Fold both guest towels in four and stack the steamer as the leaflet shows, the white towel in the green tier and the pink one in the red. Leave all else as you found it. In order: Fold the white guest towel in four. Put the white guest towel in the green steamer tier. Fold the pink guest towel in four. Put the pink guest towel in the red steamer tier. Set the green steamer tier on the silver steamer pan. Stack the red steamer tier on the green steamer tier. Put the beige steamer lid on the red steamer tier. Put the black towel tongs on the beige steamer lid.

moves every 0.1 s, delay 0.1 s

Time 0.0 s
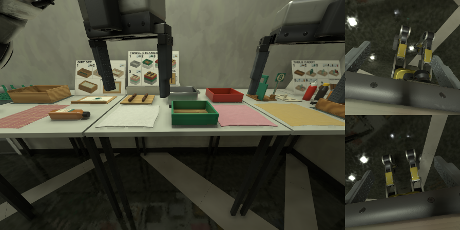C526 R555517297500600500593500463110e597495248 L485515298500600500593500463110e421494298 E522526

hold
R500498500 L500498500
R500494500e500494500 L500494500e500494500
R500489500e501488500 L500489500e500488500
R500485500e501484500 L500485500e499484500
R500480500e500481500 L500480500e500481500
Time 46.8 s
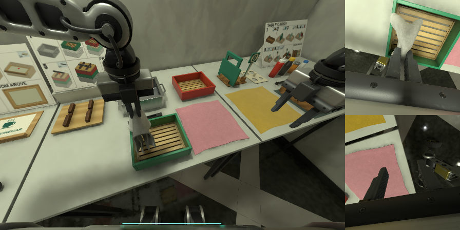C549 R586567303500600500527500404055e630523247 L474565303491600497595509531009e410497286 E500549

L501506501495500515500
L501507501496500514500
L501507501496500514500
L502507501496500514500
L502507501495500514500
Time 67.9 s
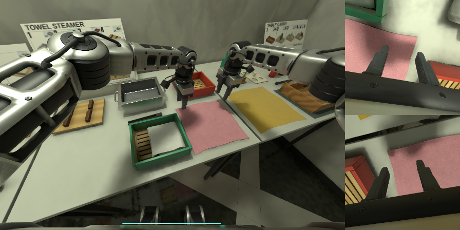C549 R565597365500600500532500405050e588530298 L512597348500600500468499595050e459525303 E500549

R501519502 L501520501
R500521501 L501521501
R500520500 L500520500
R500517500 L500516500
R500512500 L501513500
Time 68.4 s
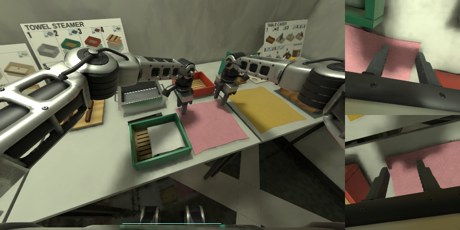C549 R565607365500600500532500405050e586535298 L512607348500600500468500595050e461531302 E500549

R500509500 L500510500
R500507500 L500508499
R500505500 L500504500
R500502500 L500502500
hold
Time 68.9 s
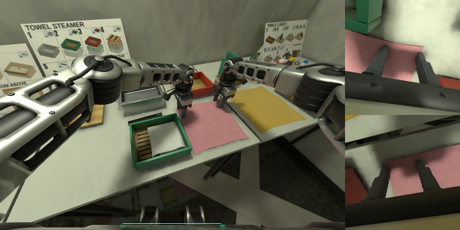C549 R565611365500600500532500405050e585538299 L513611349500600501468499595050e462534302 E500549

hold
R500502500500500500493 L500502500500500500494
hold
hold
hold
R500502500500500500493 L500502500499500500493
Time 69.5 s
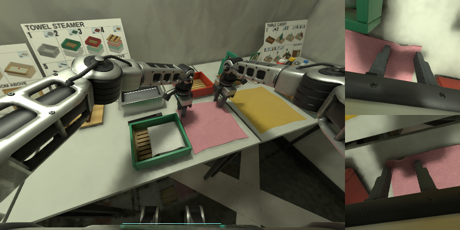C549 R565611365500600500532500405043e585538299 L513611349500600501468499595044e462534302 E500549

hold
L500502500500500500500
hold
hold
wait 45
R500502500500500500493 L500502500500500500493
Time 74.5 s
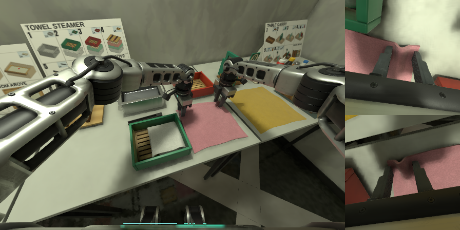C549 R565611365500600500532500405036e585538299 L513611349500600500468500595037e462534302 E500549

hold
hold
hold
R500502500499500500493 L500502500500500500492
hold
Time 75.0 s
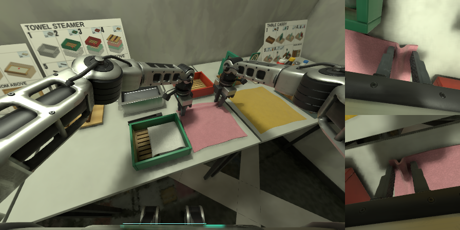C549 R565611365500600500532500405029e585538299 L513611349500600500468500595030e462534302 E500549

hold
hold
R500502500500500501493 L500502500500500500493
hold
R500502500500500500500
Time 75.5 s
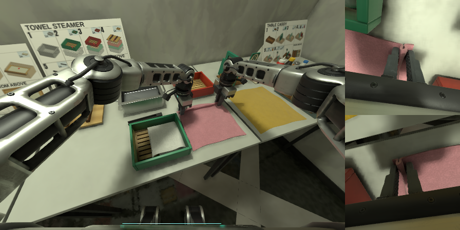C549 R565611365500600500532500405016e585538299 L513611349500600501468499595015e462534302 E500549

hold
R500502500500500500494 L500502500499500500494
hold
hold
hold
R501502500500500500497 L500502500500500500497
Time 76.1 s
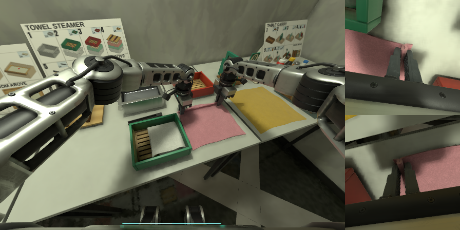C549 R565611366500600500532500405010e585538299 L513611349500600500468500595009e462534302 E500549

hold
hold
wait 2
L500502500500500500490
hold
hold
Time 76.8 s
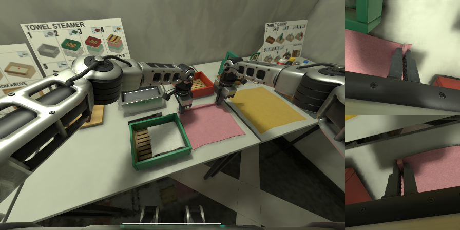C549 R565611366500600500532500405006e585538299 L513611349500600500468500595005e462534302 E500549

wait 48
R501497499 L500498500
R501493498501500500500 L500493499502500501500
R501488498503500501490 L500488498503499501500
R501483497504500502500 L500484497504499501500
R502482495504500502500 L501483495504500501500
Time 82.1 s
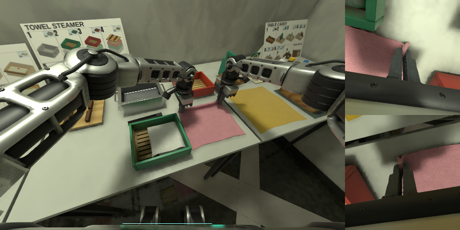C549 R565607365499600503532503405005e588536297 L513607348499600503467497594005e460531302 E500549

R502484493504500501500 L502484493504500502500
R503486491504500501500e519487490 L502485492504500502500
R504487489504500501500 L502486490503500502500e497482499
R504487487504500502500 L503487488503500501500
R504489486503500502500 L505489487504500501500
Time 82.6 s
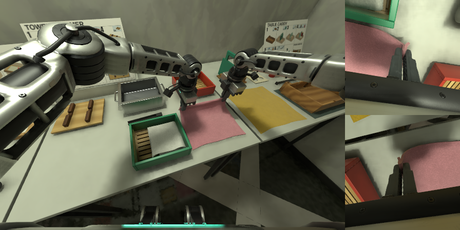C549 R567599360497599511532511406004e599529291 L514599343496599510468489594005e457522303 E500549

R504491486503500501500 L505492486504500502500
R504492486504500501500 L504491486504500502500
R505493484504500502500 L504492485504500501500
R505494484504500502500 L504493485503500501500
R505496484503500501500 L505496484503500502500
